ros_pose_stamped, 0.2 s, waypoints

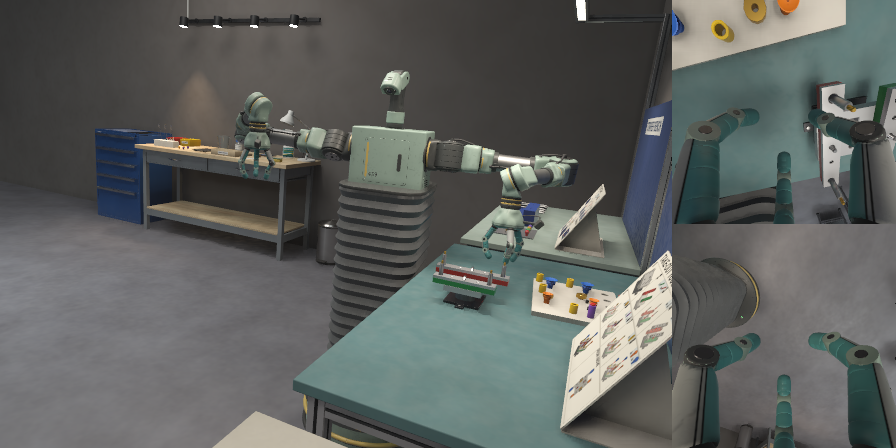R 282 -420 270, 0 0 -100, 1 -100 0, 63, tips 0 -39 147, 34 20 147, -34 20 147. L 283 443 116, 11 0 -99, 96 26 11, 64, tips 0 40 147, 35 -20 147, -35 -20 147. Base. Camera 1818 453 513, -92 -33 -23, -36 93 7
right_pose: {position: {x: 0.2824, y: -0.4205, z: 0.2702}, orientation: {x: -1.000, y: -0.005, z: 0.000, w: 0.000}}
right_gripper: {position: 0.0627}
right_thumb: {thumb_x: 0.0000, thumb_y: -0.0389, thumb_z: 0.1468}
right_index: {index_x: 0.0345, index_y: 0.0202, index_z: 0.1471}
right_middle: {middle_x: -0.0339, middle_y: 0.0197, middle_z: 0.1469}
left_pose: {position: {x: 0.2828, y: 0.4434, z: 0.1158}, orientation: {x: 0.608, y: 0.792, z: 0.034, w: 0.043}}
left_gripper: {position: 0.0642}
left_thumb: {thumb_x: 0.0000, thumb_y: 0.0396, thumb_z: 0.1466}
left_index: {index_x: 0.0348, index_y: -0.0200, index_z: 0.1465}
left_middle: {middle_x: -0.0352, middle_y: -0.0202, middle_z: 0.1466}
base: {forward: 0.0000, left: 0.0000, turn_left: 0.000}

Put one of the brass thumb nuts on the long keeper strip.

right_pose: {position: {x: 0.2832, y: -0.4205, z: 0.2700}, orientation: {x: -1.000, y: -0.005, z: 0.001, w: 0.001}}
right_gripper: {position: 0.0623}
right_thumb: {thumb_x: 0.0000, thumb_y: -0.0396, thumb_z: 0.1466}
right_index: {index_x: 0.0342, index_y: 0.0201, index_z: 0.1471}
right_middle: {middle_x: -0.0336, middle_y: 0.0194, middle_z: 0.1468}
left_pose: {position: {x: 0.2730, y: 0.5051, z: 0.1151}, orientation: {x: 0.513, y: 0.858, z: 0.020, w: 0.027}}
left_gripper: {position: 0.0626}
left_thumb: {thumb_x: 0.0000, thumb_y: 0.0397, thumb_z: 0.1465}
left_index: {index_x: 0.0347, index_y: -0.0198, index_z: 0.1466}
left_middle: {middle_x: -0.0344, middle_y: -0.0196, middle_z: 0.1466}
